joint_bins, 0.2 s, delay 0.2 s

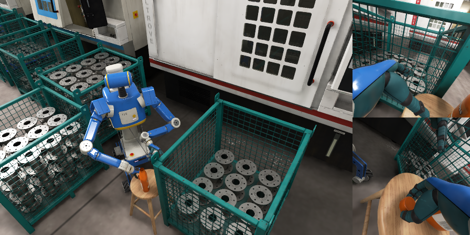R joints 55 47 -82 89 95 -33 -39, 518 -69 465, 0 0 -100, 19 98 0, 33, tips 16 20 124, 24 68 125, 6 67 125. L joints 27 35 -63 124 -23 -101 151, 515 90 605, 74 -33 -58, -41 -91 0, 96, tips 15 12 123, 21 -106 124, 4 -106 125. Torso joints 331. Base. Camera 1862 -199 2148, -73 27 -63, 39 92 -6

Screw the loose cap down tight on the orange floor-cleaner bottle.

130 130 130 130 132 124 124 42 127 129 128 128 127 128 128 128 128 128 128 128 128 128 128 128 255 128 128 128 128 128 128 128 128 128 128 128 128 128
